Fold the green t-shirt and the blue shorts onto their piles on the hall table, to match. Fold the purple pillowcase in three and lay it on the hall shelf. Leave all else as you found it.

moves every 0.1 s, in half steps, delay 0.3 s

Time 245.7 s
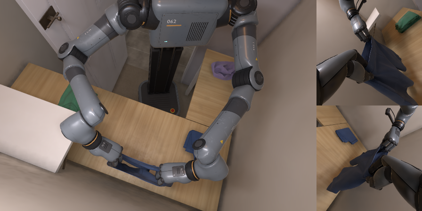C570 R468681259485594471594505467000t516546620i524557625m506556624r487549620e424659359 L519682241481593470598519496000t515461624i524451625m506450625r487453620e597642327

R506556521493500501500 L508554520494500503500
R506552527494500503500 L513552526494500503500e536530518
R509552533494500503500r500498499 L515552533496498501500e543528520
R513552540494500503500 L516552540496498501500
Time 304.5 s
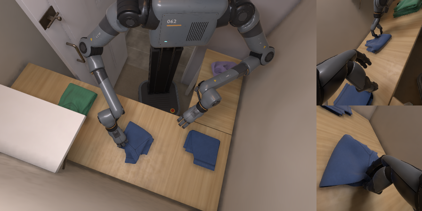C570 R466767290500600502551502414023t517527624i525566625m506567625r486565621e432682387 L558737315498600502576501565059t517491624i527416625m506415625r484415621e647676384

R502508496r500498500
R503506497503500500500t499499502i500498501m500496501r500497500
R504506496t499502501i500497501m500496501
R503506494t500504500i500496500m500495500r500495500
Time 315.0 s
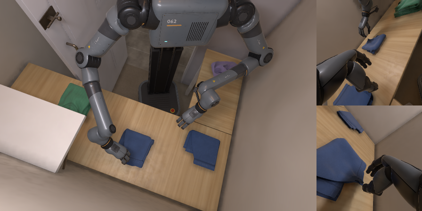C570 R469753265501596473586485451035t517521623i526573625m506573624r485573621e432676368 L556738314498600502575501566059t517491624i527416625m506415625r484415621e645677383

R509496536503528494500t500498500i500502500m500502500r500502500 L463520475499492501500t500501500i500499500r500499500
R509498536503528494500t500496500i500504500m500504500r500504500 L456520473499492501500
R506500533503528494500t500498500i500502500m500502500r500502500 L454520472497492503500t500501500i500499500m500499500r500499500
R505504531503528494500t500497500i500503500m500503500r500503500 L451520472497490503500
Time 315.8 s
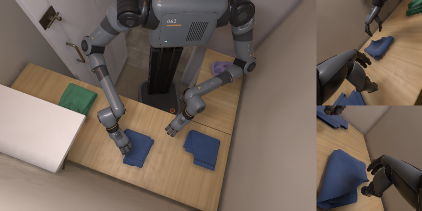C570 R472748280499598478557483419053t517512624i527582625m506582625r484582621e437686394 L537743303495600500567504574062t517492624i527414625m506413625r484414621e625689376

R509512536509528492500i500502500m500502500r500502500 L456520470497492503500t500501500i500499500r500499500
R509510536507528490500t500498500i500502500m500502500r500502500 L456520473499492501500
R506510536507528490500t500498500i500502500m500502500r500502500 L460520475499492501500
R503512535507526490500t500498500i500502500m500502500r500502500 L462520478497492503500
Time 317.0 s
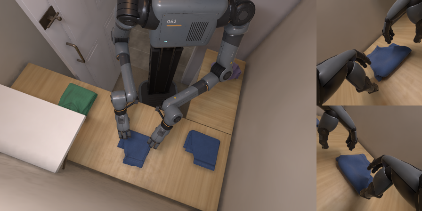C570 R475750300510599489505488401065t516506624i527587625m506588624r484588621e464695418 L514750288492600495554509584065t516494624i527413625m506413625r484412621e599694368

L500508500500498500500
hold
hold
R501512499 L500514500
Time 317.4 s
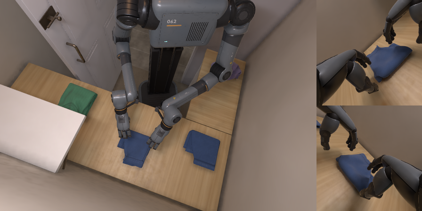C570 R476750301510599489503489401066t516505624i527588625m506588624r484588621e465695418 L513750288492600495554509584065t516494624i527413625m506413625r484412621e599694368

R501520499 L500520500499500501500
R501528499 L499526501
R503536497497500500500t500501500 L497534503497500503500t500501500
R503544497 L496542504497502503500t501500500
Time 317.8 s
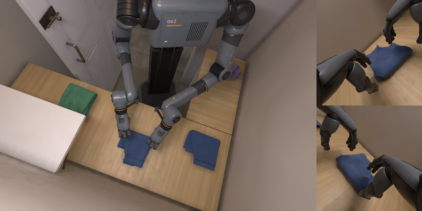C570 R476751301510599489504489401066t516505624i527588625m506588624r484588621e465695418 L513751288492600495553509584065t516494624i527413625m506413625r484412621e598694368

R503548497497500500500i500499500r500499500 L496546504496502501500t500499500
R504550496497500500500 L497548503494500503500t500497500i500502500m500501500
R506548495497498500500e498502489 L498546504t500499500i500501500m500500499
R506544495497498500500e486500488 L497542503497500503500
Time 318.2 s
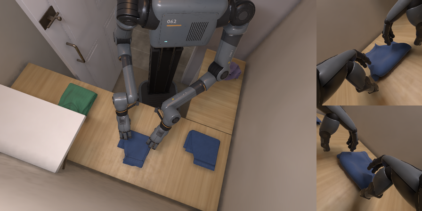C570 R476759300510599487504487401065t516506624i527588625m506588624r484588621e467696417 L512758288490599492554512583065t517494624i527413625m506413625r484412621e596695370

R502540496497500500500m500499500e493502490 L497540503497500503500r500501500
R500530497497500500500e502504493 L499532501497500503500m500500501
R501522499497500500500t500503500i500497500m500497500r500497500e504502496 L501524501t500499500i500502500m500503501r500503500
R500514497t500504500m500499500r501494500 L500516500497500500500t500498500m500501500r501506500
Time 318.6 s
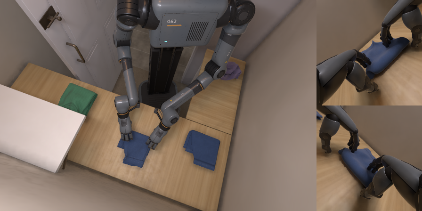C570 R477767299511598486504485401065t516506624i527587625m506587624r484587621e466697414 L512766289488599490553515583063t517493624i527414625m506413624r484412621e592696373

R500516494497500500500t501512500i500494500m500498500 L499512496497500500500t501490500i500506500m500503500
R500514492t502521499i499490500m500495500r500496500 L497514491499500501500t501482498i499510499m500505499r500504500
R499516493496500498500t502523498i499489499m500494499r500497500 L497514491497500503500t501480498i499511499m500506499r500503500
R500514492494500500500t502522496i499487498m500490499r501494500 L497512491t501478496i499514498m500509499r501506500
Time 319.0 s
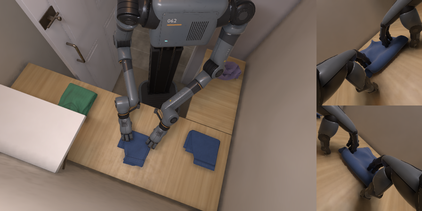C570 R477768298510598484505484401062t516506623i527584625m506586624r484583621e466697413 L512767289487598488553517583061t517492624i527415625m506415624r484417621e590696373

R500510494494500500500t501514497i499489498m500490499r501491500 L497508494497500503500t501487498i499512499m500509500r501508500
R500508497494500500500t500507498m500491499r501491500 L499508496494500503500t500495499m500507500r501509500
R500508497494500500500t499501500i500496500m500494500r501492500 L497508497494500503500t499513503i500498501m500500501r500502500
R500510494494500500500t499497502i500499501r501494500 L496510496494500503500t499509503i500497501r500503500
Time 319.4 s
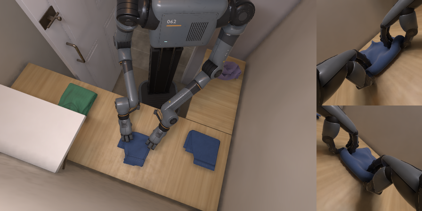C570 R477769296511597481505480402022t519534621i526569623m506575624r485576621e467697412 L511768287485598486553520582023t518466621i526429623m506425623r485424621e589696374

R500510494494500500500t499498501i500498500m500497500r500495500 L496510493494500503500t500501501i500500501m500500501r500504500
R500510494493500498500t500502500i500497500m500497500r500496500 L497510494494500503500t501490498i500505499m500503499e491502505
R500510494492500500500t500505499i500496500m500496500r500496500 L497510494494500505500t501485496i499508498m500505499r500503500e491502505
R500510494492502500500t501512497i499493499m500495500 L497508494493500507500t502480493i499512497m500507498r500503500e487502510
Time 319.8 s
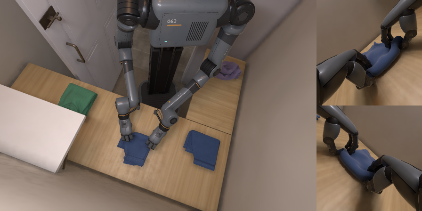C570 R478769296511597477505476403019t518533621i525566624m506570623r486568621e468697413 L510768286483597482553524581031t517475623i526429624m506426624r485429621e587697375

R500508494492502500500t501514496i499491498m500494499r500497500 L499510496493498504500t502482494i499511498m500506499e486502511
R499508493t501515495i499490497m500493499r500497500 L497508494i499509498m500505499r500502500e491500503
R499508493t501514495i499490497m500494499r500496500 L497508494499500501500t501489496i499510497m500504499r500503500e499498493
R500506492t501514495i499489497m500494499 L496506493t501489496i499511497m500504500r500503500
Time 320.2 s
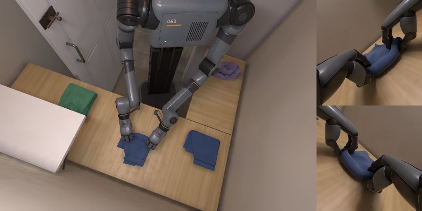C570 R478769294511595471504470405009t518538621i525562623m506565624r486564621e470698413 L510768285480595477552530580008t518459619i525437623m506433623r486433621e585697377

R500508492t501515494i499488496m500494498r500497500 L496508493t501489496i499512497r500503500
R500508492t501516494m500494498r500497500 L496506493t501488496m500504500r500503500
R499508493i499487496m500494498 L497506494t501487495i499513496m500504499r500503500e505496485
R499508493m500494498 L497508494m500505499r500503500
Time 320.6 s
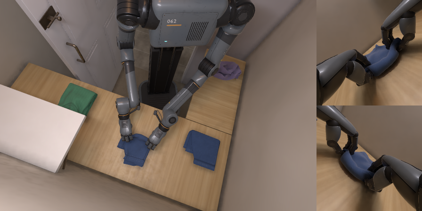C570 R478768293511595469504469405005t518540621i525561624m506562624r486560621e471698412 L509767284479595476551532580003t518457620i525437624m506437623r486437621e584697376

R502508493t501517493m500493498r500498499 L496508493t502486494i499514496
Ri499486495
Rr500498500 Lt502485494m500505498r500501500
Rt502518493 Li499514495r500502500
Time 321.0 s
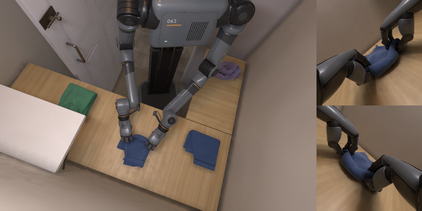C570 R478768291511595469504469405005t518540621i525561624m506561624r486558621e470698411 L508767283479595476551532580002t518457620i525438624m506438624r486440621e584696374

Ri499486495r500498500 Lt502484493m500505498
Rm500493497 Li499515495m500506498
R499510499i499485495
Rt502519492
Lt502483493
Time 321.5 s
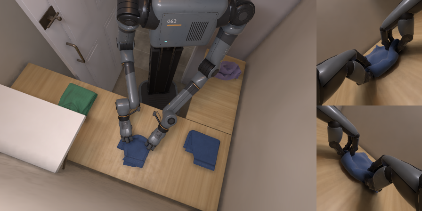C570 R478768291511595469504469405004t518540622i525560624m506560624r487556621e470698411 L508767283479595476551532580002t518457621i525438625m506438624r487443621e584696374

Rr500498499 Lr500501500
R500504497m500493497 L500504497e512498489
R502498496 L500498494i499516494e522496482
R500488494499500501500 L500488492499500499500m500506497e527494480
R500478492 L500476492e529492481
R500470489499500501500r500499500 L499468490499498499500t503483492e527490480
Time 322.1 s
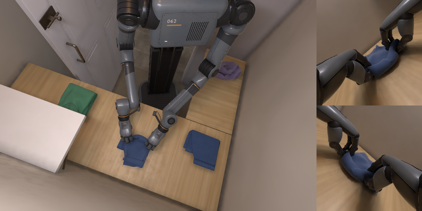C570 R478767291511595469504469405004t518539622i525560625m506560624r487556621e470698411 L508766282479595476551532580002t517457621i525438625m506439624r487443621e585696373

R500462486496500501500 L499464490m500506498
R500458486 L502460487499500499500
R500454486497502503500e487498501 L503456486496500498500
R500452486497502503500e482496501 L503454486496498498500
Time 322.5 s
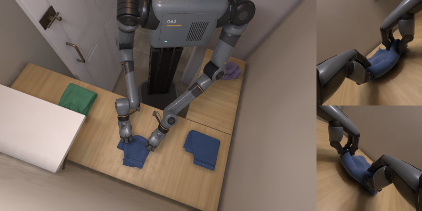C570 R478761289510594469504468405004t518539622i525560625m506559624r487555621e470698412 L508760280480595475551532580001t517457621i525438625m506439624r487444621e591694368

R500452489497500503500e484496501 L502452487
R500454489497500503500e492498500 L502452487499498499500
R502458487496502501500e497500497 L503456486497498500500r500501500
R502462487496502501500 L503460486497498500500
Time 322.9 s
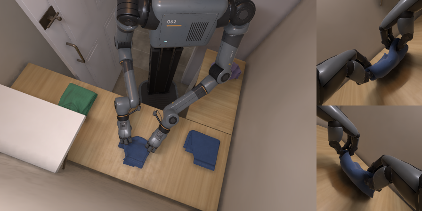C570 R478748286508594466504465406004t518539622i525560625m506560624r487555621e466697412 L508747277481594472550533580001t517457621i525438625m506439624r487444621e598691363

R503468489497500503500 L507466487
R506474492497500503500 L507474490499498499500
R506482495497500503500 L510482493497498500500
R510490496 L514488495497498500500
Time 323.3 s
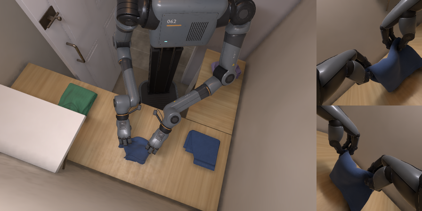C570 R478739283507593464504463407004t518539622i525560625m506560624r487555621e466697412 L509737274482594471549534580001t517457621i525438625m506439624r487444621e601689360

R519492496497500503500 L520494495
R526496495e513504496 L529496492497498500500
R533498494499500501500e500502492 L538496491
R541498494499500501500i499485494m500493497e498502489 L544498491
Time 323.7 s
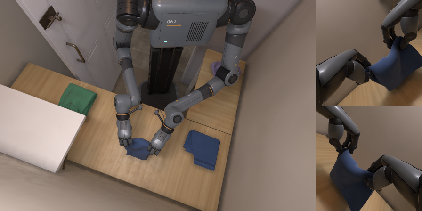C570 R479733282506592462504462408004t518539622i525560625m506560624r487555621e466698411 L511731273483594469548535580001t517457621i525438625m506439624r487445621e604688359

R548498493e502504487 L551500490500498500500
R555498492499498501500e499504482 L557498490499496501500
R561498492497498503500e505506479 L563498491
R567500492497498503500e506506475 L570498489499498499500
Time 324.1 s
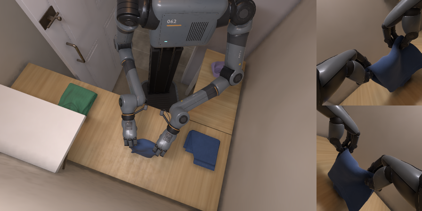C570 R487730280504592461505460408004t518539622i525560625m506560624r487555621e468698409 L519729271483593468547536580001t517456621i525438625m506439624r487445621e610687360

R572500489499496501500e501506469 L574498488499496499500
R574498488499496501500e504506463 L575500487
R577498488e507506458 L577502485499498501500
R581498484499498501500e509504451 L580500485
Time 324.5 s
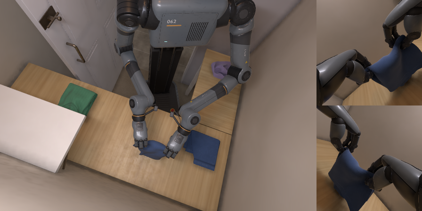C570 R500728278503591459506459409004t518539622i525560625m506560624r487555621e469700404 L533727268484593466546537581001t517456621i525438625m506439624r487445621e620685362

R584500484499496501500e507504444 L582500485497498500500
R585500488499496501500e514504448 L582498485497496500500
R584498490499496501500e512500442 L581500487
R584498490499496501500e506494434 L581500487500498500500
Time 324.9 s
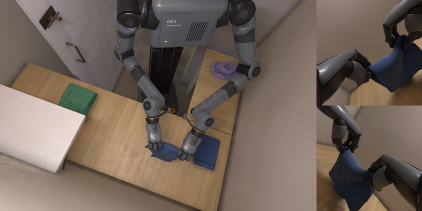C570 R517726275503591458509458410004t518539622i525560625m506559624r487555621e470701395 L550725265484592465544538581001t517456621i525438625m506439624r487445621e631680365

R581500490499496501500e516494438 L581500487500496500500
R581502490e522492438 L578500487
R579500491500496500500e519486433 L578500490499498501500
R574500491499496501500e515482431 L575502489497498500500
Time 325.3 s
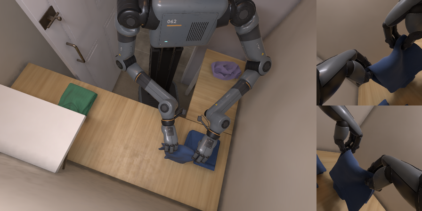C570 R536724272503590457512457410004t518539622i525560625m506559624r487555621e473701381 L568723262484592464542539582001t517456621i525438625m506439624r487445621e640675368

R565500491e516480435 L565504491
R537502493500498500500e510486461 L538504494500498500500
hold
Lt503483492
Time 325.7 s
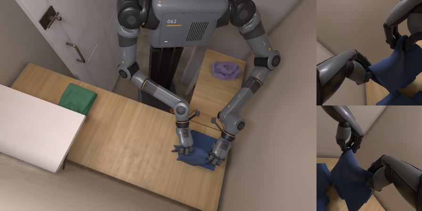C570 R554723270503590457514457411004t519539622i525560625m506559624r487555621e477698367 L585722259485591463540540582001t517456621i525438625m506439624r487445621e647669371

R497506503
hold
hold
hold
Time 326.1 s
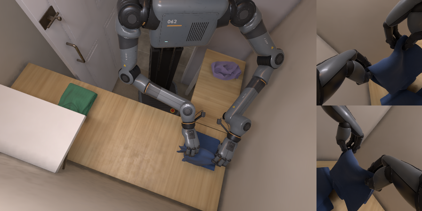C570 R559722269504590457515457411004t519539622i525560625m506559624r487555621e479696362 L590721259485591463539540583001t517456621i525438625m506439624r487445621e649667372

hold
hold
hold
hold
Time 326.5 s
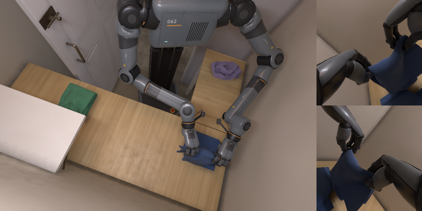C570 R559722269504590457515457411004t519539622i525560625m506559624r487555621e479696362 L590721259485591463539540583001t517456621i525438625m506439624r487445621e649667372

hold
hold
hold
hold
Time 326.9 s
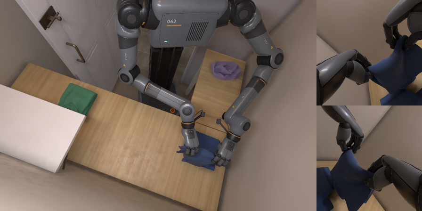C570 R559722269504590457515457411004t519539622i525560625m506559624r487555621e479696362 L590721259485591463539540583001t517456621i525438625m506439624r487445621e649667372

hold
hold
hold
hold
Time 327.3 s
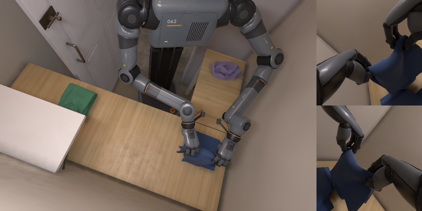C570 R559722269504590457515457411004t519539622i525560625m506559624r487555621e479696362 L590721259485591463539540583001t517456621i525438625m506439624r487445621e649667372

hold
hold
hold
hold
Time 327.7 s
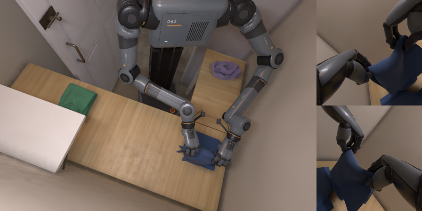C570 R559722269504590457515457411004t519539622i525560625m506559624r487555621e479696362 L590721259485591463539540583001t517456621i525438625m506439624r487445621e649667372

hold
hold
hold
hold
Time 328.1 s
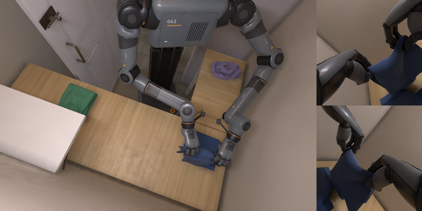C570 R559722269504590457515457411004t519539622i525560625m506559624r487555621e479696362 L590721259485591463539540583001t517456621i525438625m506439624r487445621e649667372

hold
hold
hold
hold
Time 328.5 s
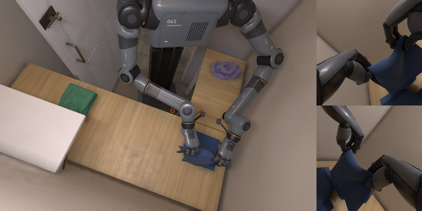C570 R559722269504590457515457411004t519539622i525560625m506559624r487555621e479696362 L590721259485591463539540583001t517456621i525438625m506439624r487445621e649667372

hold
hold
Re489494486
Re473480460
Re464466441
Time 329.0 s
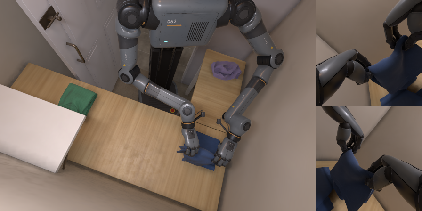C570 R559722269504590457515457411004t519539622i525560625m506559624r487555621e479696362 L590721259485591463539540583001t517456621i525438625m506439624r487445621e649667372

Re465460437
R500508500e469456438
Re475450438
R501506499e483452447 L503506500
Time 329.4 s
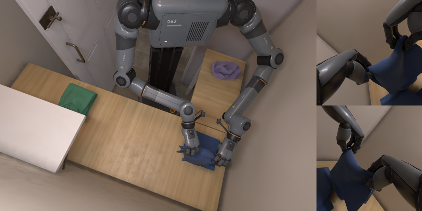C570 R559722269504590456515456411004t519539622i525560625m506559624r487555621e474692354 L590721259485591462539540583001t517456621i525438625m506439624r487445621e649667372

R504508493e498472469 L506508495
R510508488e510490485 L512508489
R520508481500498500500 L518508481
R528508474 L525508474
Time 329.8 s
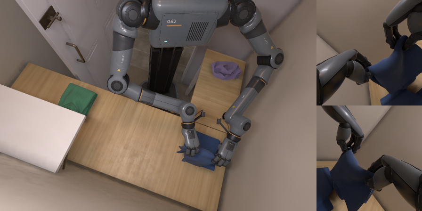C570 R559722268504590456515456411004t519539622i525560625m506559624r487555621e469682341 L590721258485591463539540583001t517456621i525438625m506439624r487445621e649667372

R533508468500498500500 L532506467500498500500
R535508467 L534508466
R529506467499498501500 L531508468
R525506471 L525508474497498500500
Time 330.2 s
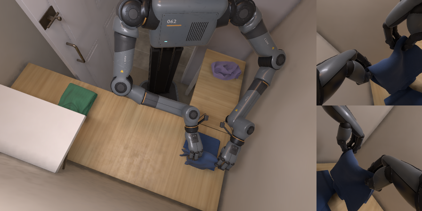C570 R564723263504590456515456411004t519539622i525560625m506559624r487555621e473681338 L595721253485591462539540583001t517456621i525438625m506439624r487445621e649665369

R519506479 L519506482
R510508490499498499500 L512508492
R506514500497498500500 L507514499
R503524506 L504524507
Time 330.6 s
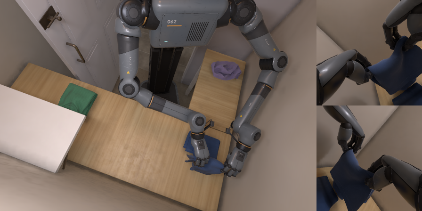C570 R570723256504590456516456412004t519539622i525560625m506559624r487555621e482679335 L601722247485591462538541583001t516456621i525438625m506439624r487445621e648662364

R504532513497500500500 L504530513497500500500
R505534517497500500500e505506506 L505534517496500501500
R505534520499500501500e507506504 L505536520
R506532521499500501500e508508509 L508534520497500500500
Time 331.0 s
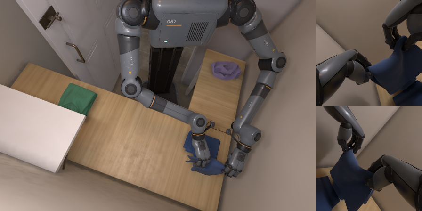C570 R571725256504589455517455412004t519539622i525560625m506559624r487555621e484679336 L603724247486591461538541583001t517456621i525438625m506439624r487445621e647663364

R506534524497502500500e508508509 L508534523
R506534524e510504505 L506534527499500501500
R509534527499500501500e510504505 L508532529497500503500
R510532529 L509532527
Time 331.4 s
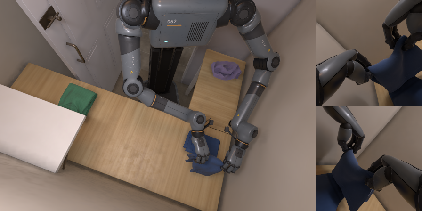C570 R573731261503589454517454413004t519539622i525560625m506559624r487555621e485681337 L604730251485590459538544582001t517456621i525438625m506439624r487445621e645669369

R512534530499500501500 L509534530497500500500
R510534531 L509534530497500500500
R510532531497500500500 L512534530
R509532530496500501500 L513532529499500501500
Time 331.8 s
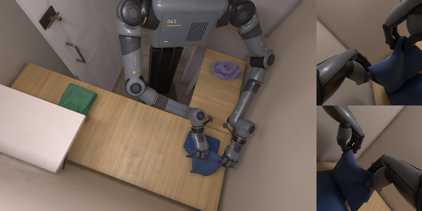C570 R575737266503588452517453414004t519539622i525560625m506559624r487555621e488682339 L606736257484589458537545581001t516456621i525438625m506439624r487445621e645674376

R510532529 L509532527
R508532529499502501500 L508532529497500500500
R509530530 L509532530497500500500
R512530530497500500500 L509532530496500501500
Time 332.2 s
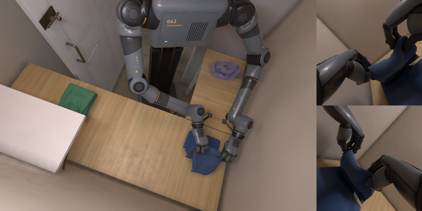C570 R578743274502587450517451415004t519540622i525560625m506559624r487555621e491685343 L609742264483588456537547580001t516456621i525438625m506439624r487445621e643679384

R510534531496500501500 L510534531
R512536533 L510534534497500500500
R512534533499500501500 L512534533496500501500
R512532533497500500500r500499500 L510534534
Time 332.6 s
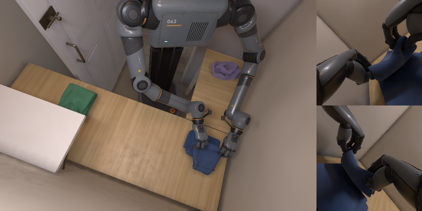C570 R580748280501586449517449415004t519540622i525560625m506559624r487555621e494687346 L611747270483587454537549579001t516456621i525438625m506439624r487445621e642682389

R510534534496500501500e522504515 L510534534499500501500
R509532533e522500506 L512534533497500500500
R509530527499502501500e524496505 L509532530496500501500
R508528523499502501500 L508528526
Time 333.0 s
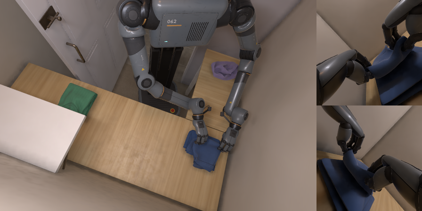C570 R582755288500584446517447417004t519540622i525560625m506559624r487554621e499689351 L614753278482586452537551578001t516456621i525438625m506439624r487445621e639686397

R509524521499500501500 L508524520
R507522519 L507522516499500501500
R504518513 L504518513
R503514509 L503514509
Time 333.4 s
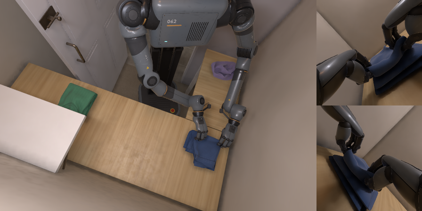C570 R584759293499584445517446417004t519540622i525560625m506559624r487554621e503689353 L615758284482585451536553577001t516456621i525438625m506439624r487445621e637688400

R501510504500500500500
hold
hold
L501508501501500499500
